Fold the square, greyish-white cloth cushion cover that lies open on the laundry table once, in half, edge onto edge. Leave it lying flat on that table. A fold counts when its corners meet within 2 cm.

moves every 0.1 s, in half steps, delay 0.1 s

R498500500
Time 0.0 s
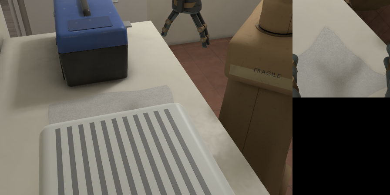C537 R524600452500600500587500450106t500437622i510562623m490562623e565509457

R495498495500512500500t500506500i500494500m500494500
R488496490500532498500t500512500i500489500m500489500
R481492482500558498500i500489500m500489500
R474486475502582500500t500510499i500490499m500490499
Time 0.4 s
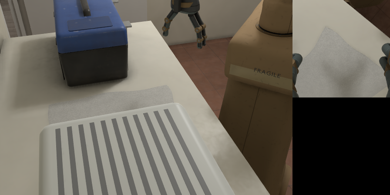C537 R522599450501600500572500430092t500446623i510553624m490553624e563510456

R471484470502592500500t500507499i500490499m500490499
R473484469502596500500t500506500i500489500m500489500
R475484469500598502500t500505500i500488500m500488500
R475484469500598502500t500506500i500487500m500487500
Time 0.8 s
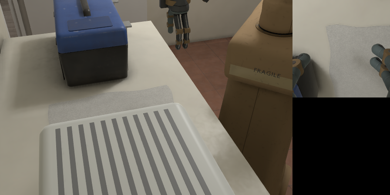C537 R516595443501600502507502400073t500454622i510541623m490541623e561512453

R478484467500598502500t500507500i500488500m500488500
R480484466500598502500t500508500i500490500m500490500
R480482466500596502500t500509500i500495500m500495500
R482482464500598502500t500509500i500496500m500496500
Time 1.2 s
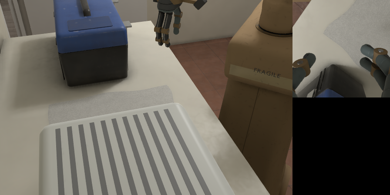C537 R512592436501600502437502422052t500462622i510529623m490529623e558514450

R485484463500598502500t500509500
R487482463500598502500t500505500
R489482463500598502500t500505500
R491482464500598502500t500507499i500494499m500494499
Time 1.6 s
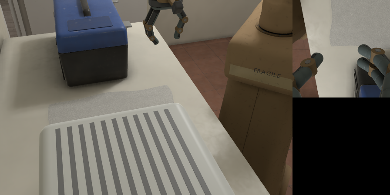C537 R509588427501600502401501487043t500470622i510527623m490527623e556517446

R493482462500600502500t500502500i500499500m500499500
R493484460498600502500
R495484460498600502500i500502500m500502500
R497482461498600502500i500502500m500502500
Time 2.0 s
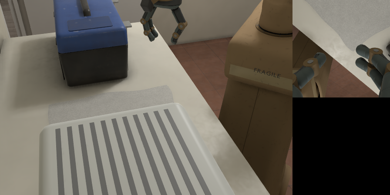C537 R508584420501600501414500552038t500473622i510525623m490525623e555519443

R500484465498588502500
R501488472498572500500
R500490480498554500500
R499494486500536500500
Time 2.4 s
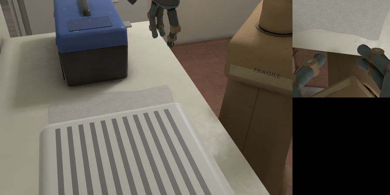C537 R509581412500600500464500593040t500473622i510527623m490527623e554521439

R499498494500520500500
R498498498
hold
hold
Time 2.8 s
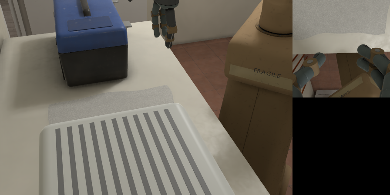C537 R509580411500600500473500596040t500473622i510527623m490527623e554522439

hold
R500504500
R500512500e500510500
R498522500e500524500
R498532500e500534500
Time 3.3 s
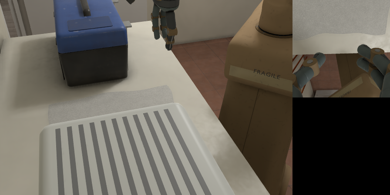C537 R509583411500600500473500596040t500473622i510527623m490527623e554524439

R498540500e500538500
R500550500e500540500
R500552500e500540500
R498544500e500540500
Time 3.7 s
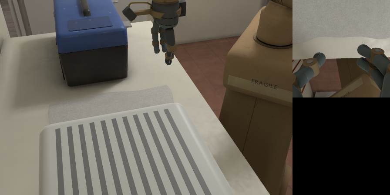C537 R509593411500600500472500596040t500473622i510527623m490527623e554533439

R498536500e500538500
R500536502e500538500
R500540502e500540500
R498542500e500542500
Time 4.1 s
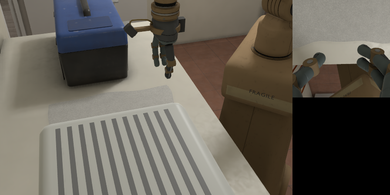C537 R509601411500600500472500596040t500473622i510527623m490527623e554539439

R498540500e500540500
R498540500e500538500
R498538500e500538500
R500536500e500538500
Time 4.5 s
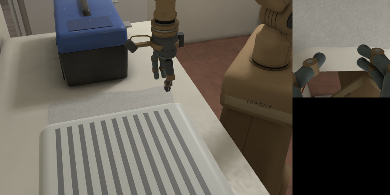C537 R508611411500600500472500596040t500473622i510527623m490527623e554551439

R500536500e502538500
R500538500e500538500
R498538500e500538500
R498538500e500538500
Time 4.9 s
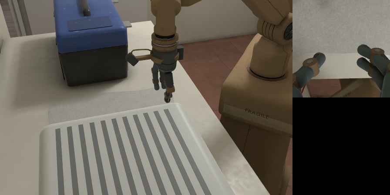C537 R509619411500600500472500596040t500473622i510527623m490527623e554559439

R498538500e500538500
R500538500e500538500
R500536500e500538500
R498532500e500538500
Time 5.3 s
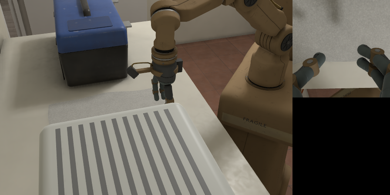C537 R509628411500600500473500596040t500473622i510527623m490527623e554568439

R498524500e500536500
R500514500e500522500
hold
hold
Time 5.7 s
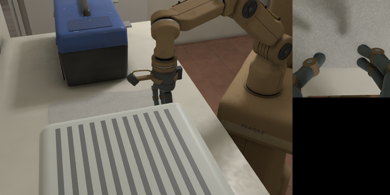C537 R509631411500600500472500596040t500473622i510527623m490527623e554573439

R495528493
R492552486502500500500
R494548487
R498532491
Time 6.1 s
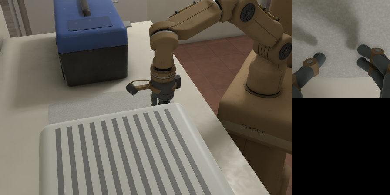C537 R508639409500600501472499596040t500473622i510527623m490527623e553575437

R498518498
R498510500
hold
hold
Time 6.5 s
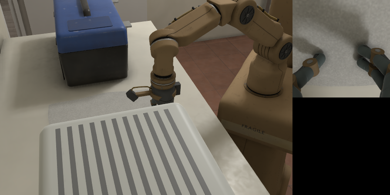C537 R508641409500600501472499596040t500473622i510527623m490527623e552576436

R496506499
R496502499
hold
Rm500500501
Ri500500501
hold
R500502502
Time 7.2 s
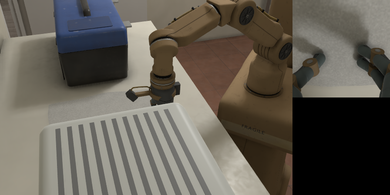C537 R508640409500600501472499596040t500472622i510527623m490527623e552576436

R505502505
R514502511500498500500
R529502520500496500500i500501500
R540502528500494500500m500501500
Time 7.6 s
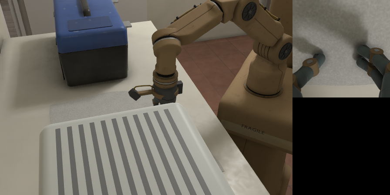C537 R511640411499600501471499596040t500472622i510526624m490526623e555572438

R543502531500494498500
R543502531500494498500
R543502531500494498500
R543502529500494498500m500501500
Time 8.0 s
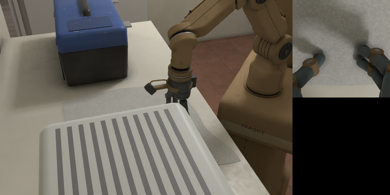C537 R521640418499600501466499594040t500472622i510526623m490526623e563564444

R534502523
R523502517500496498500
R510494510500494498500m500501500
R502486509502490498500
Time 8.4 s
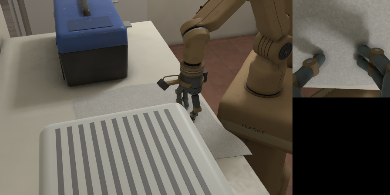C537 R527640422500600501463499593040t500472622i510527623m490527623e568560447

R498480512502480500500
R497480518500470500500
R496484520500466500500
R496490520500464500500
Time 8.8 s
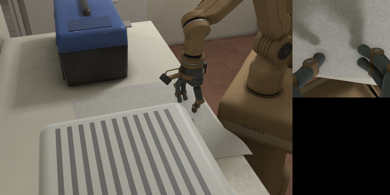C537 R526636425499600501445499583040t500472622i510527623m490527623e570559449

R496492520500464500500
R498492522500466500500
R498494520502466500500
R496496520502464500500
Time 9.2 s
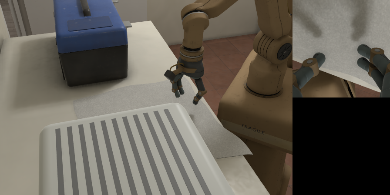C537 R526634430498600500424499565040t500472622i510527623m490527623e572558451

R496496520500464500500
R496496520500466500500
R498498520502466500500
R498498522502464500500
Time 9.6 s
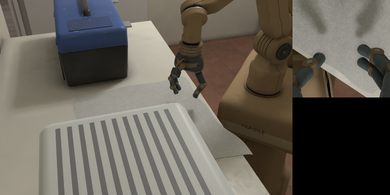C537 R526633435498600500409498542040t500472622i510527623m490527623e573557453

R496498520500464500500
R496498520500466500500
R496498520500466502500
R498498520500464502500
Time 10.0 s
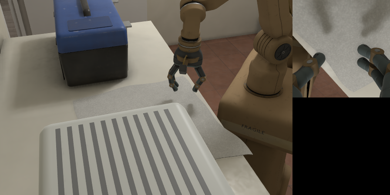C537 R525632439497600499401498516040t500472622i510527623m490527623e574557455

R498500520502464500500
R496500520502466500500
R496500522502466500500
R498500522500464500500
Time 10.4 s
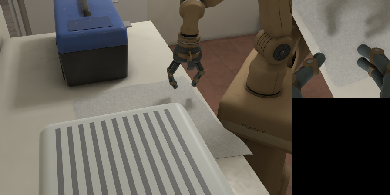C537 R525632444497600499401497489040t500472622i510527623m490527623e575556456

R498500520500464500500
R496500520502466500500
R496500520502466500500
R496500520500464500500
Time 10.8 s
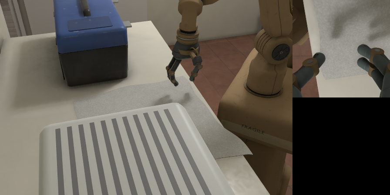C537 R525632449497600498407497462040t500472622i510527623m490527623e575556458

R496500520500464500500
R496500520502466500500
R496500520502466500500
R498500520500464500500
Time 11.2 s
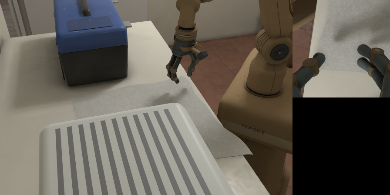C537 R524632453498600497419497441040t500472622i510527623m490527623e575556459

R498502520500464500500
R496502520502466500500
R496500520502466500500
R496500520500466502500
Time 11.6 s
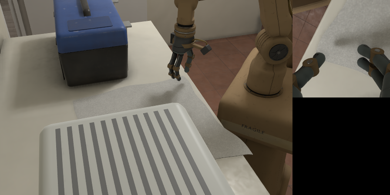C537 R524632458498600497441496420041t500472622i510527623m490527623e575556460

R497502516500470502500
R498502512502478500500
R499500508502484498500
R499500506500488500500
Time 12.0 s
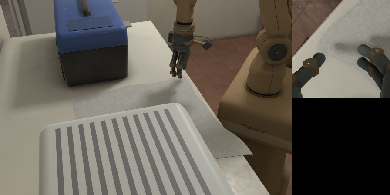C537 R524632461499600496457496410041t500472622i510527623m490527623e574556461

R497500504500494500500
hold
hold
hold
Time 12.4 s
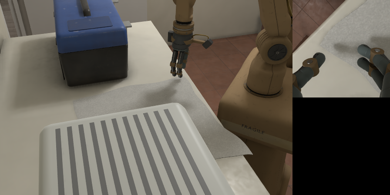C537 R524632461499600496459496409040t500472622i510527623m490527623e574556461

hold
hold
R498502498
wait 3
R496512497500498500500
R496526497
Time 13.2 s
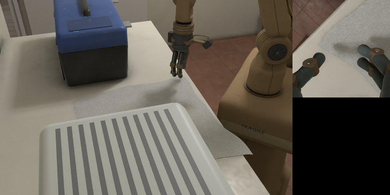C537 R524633461499600496460496409040t500472622i510527623m490527623e574557461

R496530497500498500500
R496528497
R498522498
R498516498
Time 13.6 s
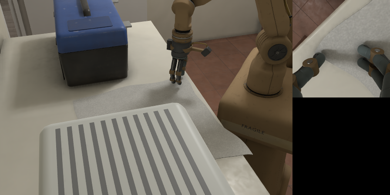C537 R523639461499600496460496408040t500472622i510527623m490527623e571558461

R498510500
R498506500
hold
hold
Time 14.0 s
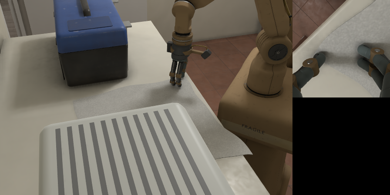C537 R523640461499600497460496408040t500473622i510527623m490527623e571558461

R496504497t500504500i500495500m500495500
R495504495
R495504493i500495500m500495500
R496504491t500504500i500494500m500495500
R496504491t500504501i500494500m500495500
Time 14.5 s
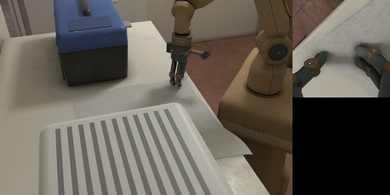C537 R523640460499600497460497408033t500475622i510522623m490523623e570558461

R495504493i500494500m500495500
R495504493t500504500i500494500m500495500
R495504493t500505500i500494500m500495500
R495504493t500505500i500494500m500495500
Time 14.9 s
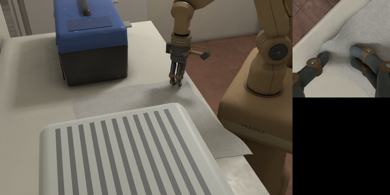C537 R522640459499600497460497408024t500478622i510516623m490517623e570558460

R495504493t500505500i500494500m500495500
R496504491t500505500i500494500m500495500
R496504491t500505500i500494500m500495500
R495504493t500504500i500494500m500495500
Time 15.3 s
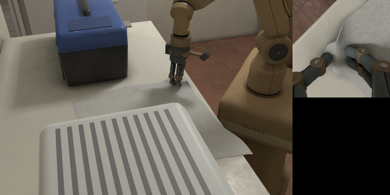C537 R522640458499600497460496408013t500483622i510509623m490512623e569558460

R495504493t500504501i500494500m500495500
R495504493t500504501i500494500m500495500
R497504493t500504501i500494500m500495500
R495504493t500505500m500495500
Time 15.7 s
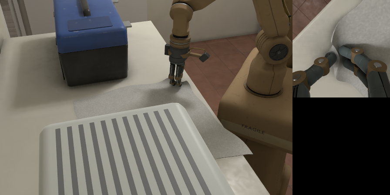C537 R521640456499600496460496408002t500488622i510503624m490506623e569558460

R495504493t500506500m500494500
Rt500501499m500494499
Rt500506498i500494498m500496498
Rt500510496i500492496m500493496
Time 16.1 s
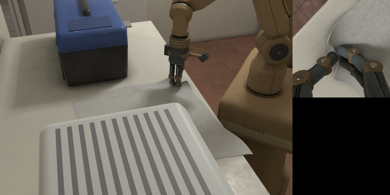C537 R521640456499600496460496408000t500489623i510501624m490503623e569558459

Rt500512495i500491495m500493496
Ri500491496
hold
R498502498
hold
R498500500
R498494498
R497488495
R497476493
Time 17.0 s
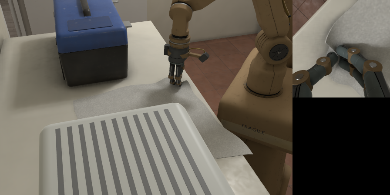C537 R521639455499600496460496408000t500489623i510501624m490502623e569558459

R495462493
R495464493
hold
R498498500
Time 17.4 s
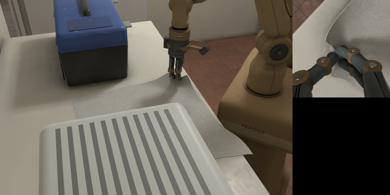C537 R520632454498600496460496408000t500489623i510501624m490502623e571557459

hold
hold
R492486486
R483470472502502500500
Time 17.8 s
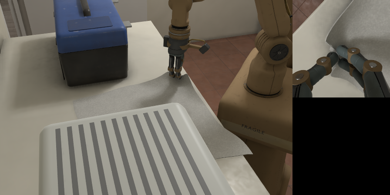C537 R520632454499600496460496408000t500489623i510501624m490502623e571558459

R471456458502504500500
R463444448500506500500
R458442443498510502500
R454446440497512504500
